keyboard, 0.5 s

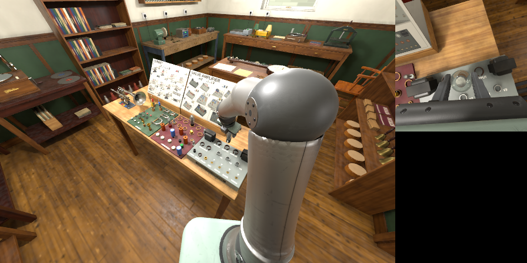R 181 525 500, 30 91 28, 67 1 -74, 39. Head 5 46. Camera 718, 0 72 70, 100 0 0

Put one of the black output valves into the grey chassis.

> d2 f29 s1 x8
